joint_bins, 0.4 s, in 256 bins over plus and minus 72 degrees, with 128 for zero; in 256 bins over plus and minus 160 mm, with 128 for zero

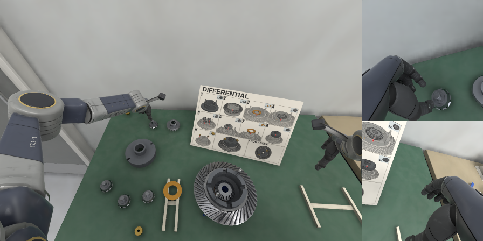R joints 86 44 -64 112 25 -94 35, 418 -450 220, 0 0 -100, 77 -64 0, 83, tips 15 -2 124, 21 96 125, 4 96 125, -13 97 121, -27 96 107. L joints 22 82 -120 52 64 -37 77, 697 197 91, 5 -13 -99, -94 -34 0, 15, tips 15 -25 125, 15 -67 125, 6 -44 74, -10 -40 66, -22 -39 60. Torso joints 700. Base. Camera 112 4 710, 67 4 -74, 5 -100 0

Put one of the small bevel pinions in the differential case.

128 128 128 128 128 128 128 221 128 128 128 128 128 128 128 128 128 128 128 128 128 128 128 121 117 129 113 126 133 125 40 128 128 128 128 128 128 128 128 128 128 128 128 128 128 128 128 128 128 128
